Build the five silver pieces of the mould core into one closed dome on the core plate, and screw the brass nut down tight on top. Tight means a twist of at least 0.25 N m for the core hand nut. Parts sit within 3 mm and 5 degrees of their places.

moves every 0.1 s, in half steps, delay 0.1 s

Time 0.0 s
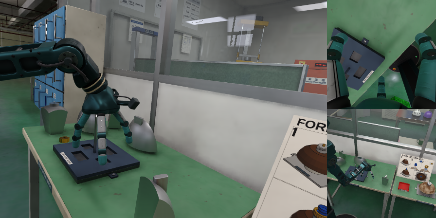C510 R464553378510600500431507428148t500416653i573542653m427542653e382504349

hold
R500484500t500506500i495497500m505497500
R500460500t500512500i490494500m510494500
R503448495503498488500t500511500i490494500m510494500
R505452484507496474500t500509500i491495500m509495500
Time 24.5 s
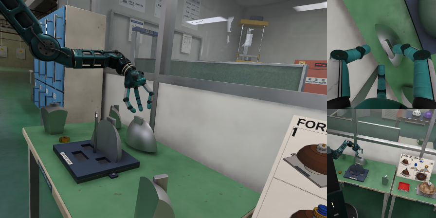C510 R479541463532593484411536529056t500464652i532518652m469518653e392491436

R506548506493496508500
R502542501
R499532497
R498516499
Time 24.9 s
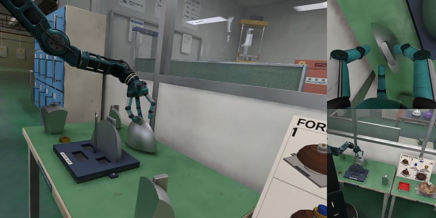C510 R480551464528594480409533525056t500464652i532518652m469518653e397485440

R498506499
hold
hold
R499502502498500499500t500502500i498499500m503499500
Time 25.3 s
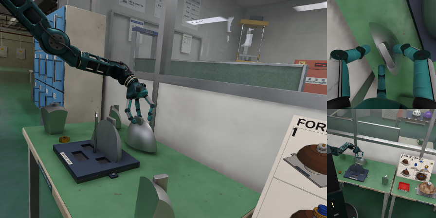C510 R480552463529594480409533525056t500464652i532518652m469518653e398484441

R499504502497500501500t500504500i496498500m504497500
Rm504497500
Rt500504500i496498500m504497500
Rt500504500i497498500m504497500
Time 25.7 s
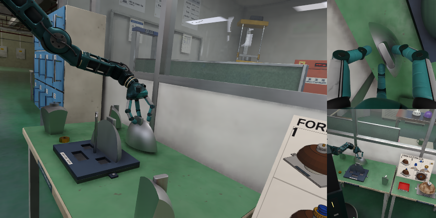C510 R480553464528594479409533524048t500468652i528516652m473516653e398483441

Rt500504500i497498500m504497500
Rt500504500i496498500m504497500
Rt500504500i501500500m504497500
Rt500504500m504497500
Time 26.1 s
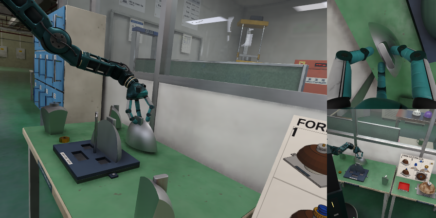C510 R480553463528594479409533524038t500473652i525515652m478513653e398483441

Rt500504500m505497500
Rt500504501m505497500
Rt500504500m505497500
Rt500504500m505497500
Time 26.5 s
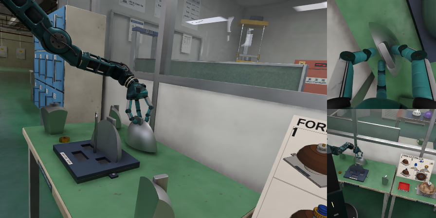C510 R480553464528594479409533524032t500478653i527516652m483510653e398483441

Rt500505500m505497500
Rt500504500m505497500
Rt500505500m505497500
Rt500505500m505497499
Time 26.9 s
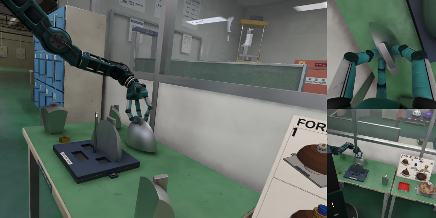C510 R480553464528594479409533524024t500483652i527516652m489507653e398483441

R500500500t500505500m506497499
Rt500505500m506497499
Rt500505500
Rt500505500
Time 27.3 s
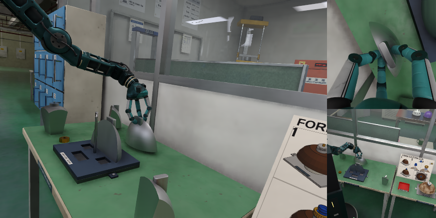C510 R480553464528594479409533524017t500490652i528516652m493504653e398483442

Rt500505500
Rt500509495i488493496m513492492
Rt500520486i472484486m528484477
Rt500529476i460477473m538478460
Rt500523483i465480478m532482470
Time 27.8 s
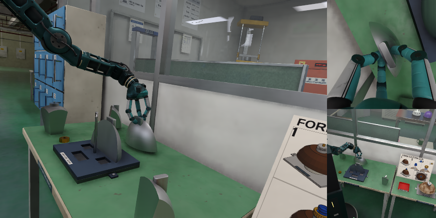C510 R480553464528594479409533524010t500495651i527515652m496503652e398483442

Rt500518487i470483483m528484475
Rt500521485i467481480m532482470
R500496500t500520486i468482482m531482472
R500476500t500519487i471483484m529483475
R498450499
R488420488499502497500t500522484i467481480m533481469
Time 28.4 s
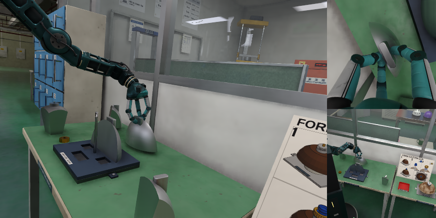C510 R480552464528594479409533524011t500495650i526515652m495503653e398484441

R474400477t500525481i464479476m536479464
R461390465498502499500t500528478i461477472m538478459
R452384455498502499500
R443388443
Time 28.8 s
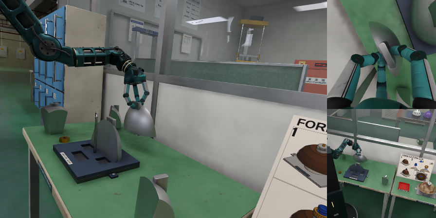C510 R476534460529593479409534525010t500495650i525515652m495503653e391491436

R437394434498504499500
R430408423497504501500
R423418411
R418434404495502501500
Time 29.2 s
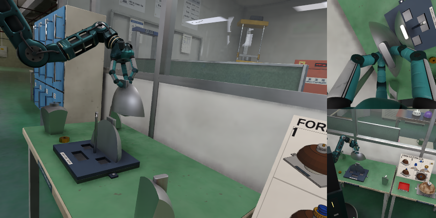C510 R463513446530593478410535527010t500496650i525515652m495503653e384497429

R416450403495502501500
R420474408493502503500
R427500419493502503500
R440534433
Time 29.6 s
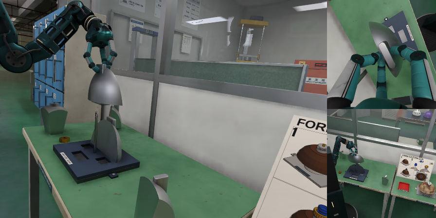C510 R446503427529593476410535526010t500496650i525515652m495503653e375503420

R454566449499502502500
R470596468502502501500
R486618485504502500500
R496620495504500500500
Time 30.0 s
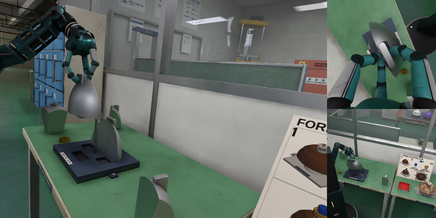C510 R436515416528593475410534527010t500496650i525515652m495503653e358507409

R503604499504500500500
R503582502
R502566504
R501542503
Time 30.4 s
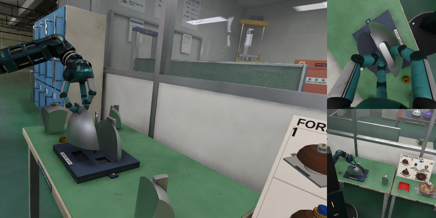C510 R436538415527594478410533528010t500496650i525515652m495503653e348508403

R499516502
hold
hold
hold
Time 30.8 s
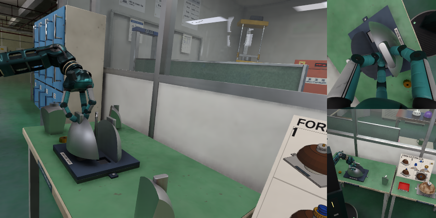C510 R436544416528594478410533528010t500496650i525515652m495503653e347508402

hold
R504508500502500501500
R507520500503500499500
R505522499
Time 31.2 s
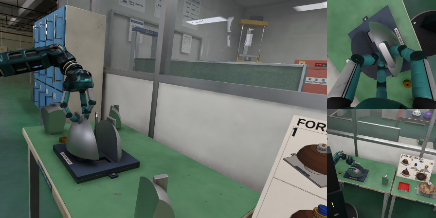C510 R436545416527594478410533528010t500496650i525515652m495503653e347508403

R501516498
R498512499
R498510499
R498506499
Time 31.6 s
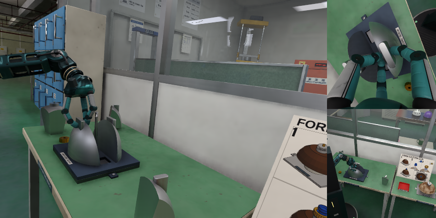C510 R437549416528594479410533529010t500496650i525515652m495503653e347508402

Rt500527479
hold
hold
R500502500t500515491i478487490m522487483
R500500500t500499500i499500500m501500500
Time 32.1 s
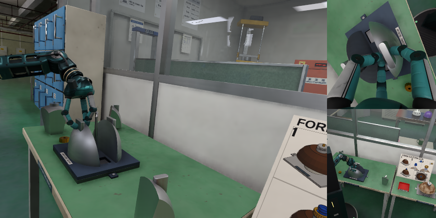C510 R437550416528594479410533529010t500496650i525515652m495503653e347508402

Ri501500500m499500500
R501496498t500499500i501500500m499501500
R499484497t500499499i501500499m499500499
R500468500503500499500t500498499i501501499m499501499
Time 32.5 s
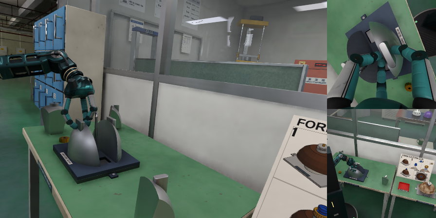C510 R437549416528594479410533529016t500493651i528516652m492505654e347508403

R501454505509496489500t500486500i507504500m491505499
R504446512515490474500t500480502i512507501m483510500
R508446519522486460500t500478502i516509501m480512500
R512450526526482453500t500484501i511506500m484509500
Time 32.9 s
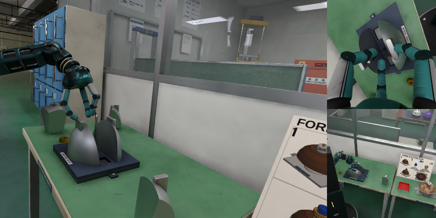C510 R438539417540591487413542528042t500476652i536521652m481511653e344507401

R517452538529478452500i505503500
R523454551528474454500i499500500
R531468570521474466500i497498500
R536488587511476481500i496498500
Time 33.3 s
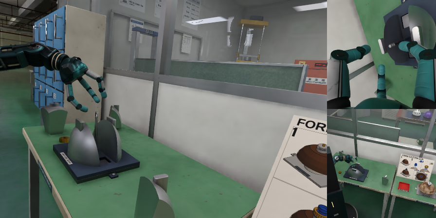C510 R443529427567573512426563525065t500464652i543525653m469518653e333505396

R540510604495480501500i496498500
R536528610479486520500i496498500
R524534603466494533500i496498500
R510534588460498539500i496498500
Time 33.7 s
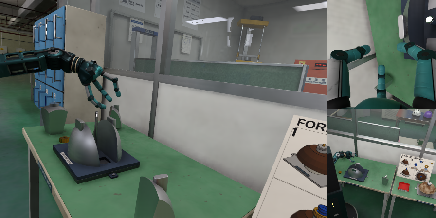C510 R450532448562577515421561511061t500464652i539522653m469518653e345507401

R501526564464500537500i496498500
R499518544473500530500i496497500
R498508522484500519500i495497500
hold
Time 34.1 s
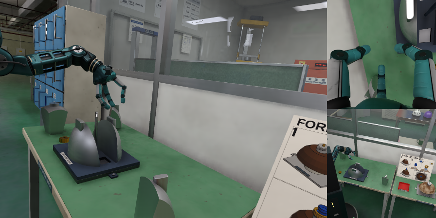C510 R451538460542591495409542499058t500464652i534520653m469518653e363506416

hold
hold
hold
hold
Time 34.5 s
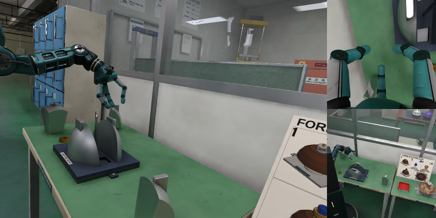C510 R450538460541591494409541499056t500464652i531518653m469518653e365506418

B500500498
B500500492
B500500483
B500500472
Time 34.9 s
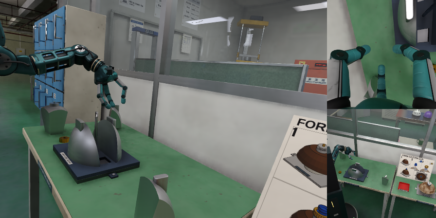C510 R451538459541591493409541500056t500464652i531518653m469518653e365506418

R501500498 B500500463
B500500455
R501500498 B500500448
R501500498 B500500440
